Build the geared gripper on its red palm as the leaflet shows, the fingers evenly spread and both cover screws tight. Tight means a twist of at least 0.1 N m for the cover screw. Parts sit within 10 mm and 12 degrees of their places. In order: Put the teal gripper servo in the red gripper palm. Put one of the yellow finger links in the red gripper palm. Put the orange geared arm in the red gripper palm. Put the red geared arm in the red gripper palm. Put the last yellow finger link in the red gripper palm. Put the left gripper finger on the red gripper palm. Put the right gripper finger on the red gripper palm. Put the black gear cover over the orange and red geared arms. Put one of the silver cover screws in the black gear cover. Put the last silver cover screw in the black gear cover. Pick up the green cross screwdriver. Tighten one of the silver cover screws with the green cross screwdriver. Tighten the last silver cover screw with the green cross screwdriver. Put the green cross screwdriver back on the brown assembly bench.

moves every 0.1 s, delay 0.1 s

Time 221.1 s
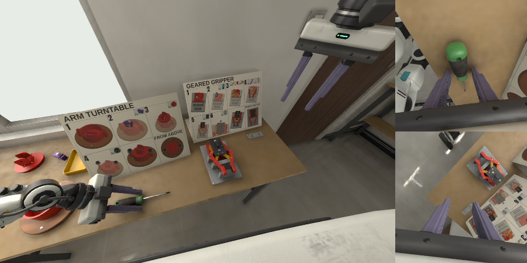C549 R568557327500600500424500564052e620518281 L443640287556582514475500597048e364553224 E490549

L492479498
L488467497
L487459496
L495453494
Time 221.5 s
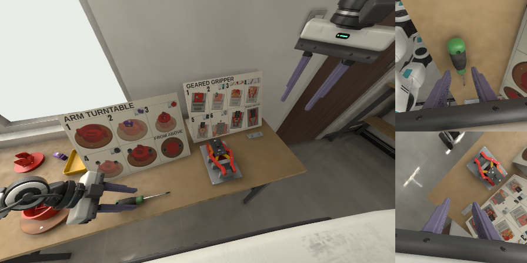C549 R568557327500600500424500564052e620518281 L440631286556582515475500597048e363547219 E490549

L503452489499501500522
L507461478
L508473468
L506483471
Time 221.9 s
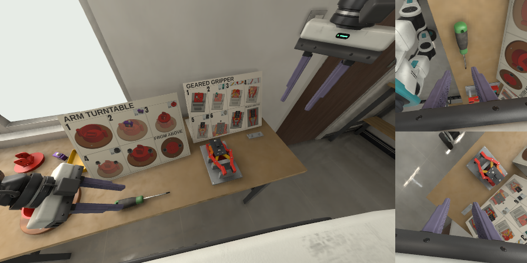C549 R568557327500600500424500564052e620518281 L439611280555582514476500597048e362537210 E490549

L504490480
L502496490
L501499497
hold
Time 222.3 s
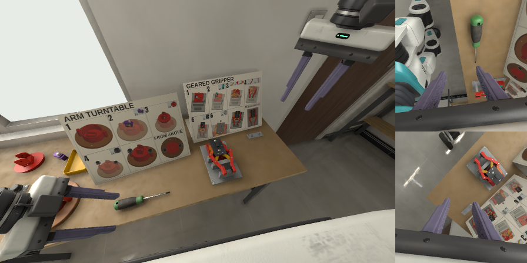C549 R568557327500600500424500564052e620518281 L441606271556582514476500597070e363530202 E490549

hold
hold
hold
hold
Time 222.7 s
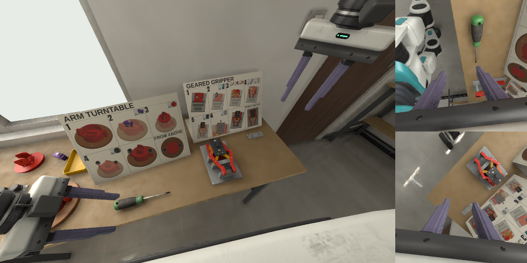C549 R568557327500600500424500564052e620518281 L441606271556582514476500597070e363530202 E490549

hold
hold
hold
hold
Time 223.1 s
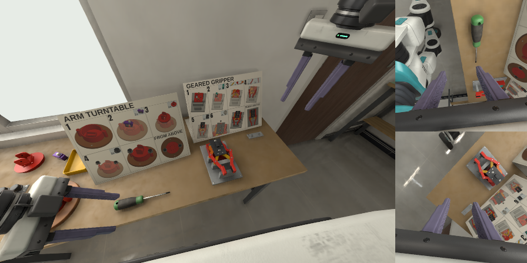C549 R568557327500600500424499564052e620518281 L441606271556582514476501597070e363531202 E490549

done
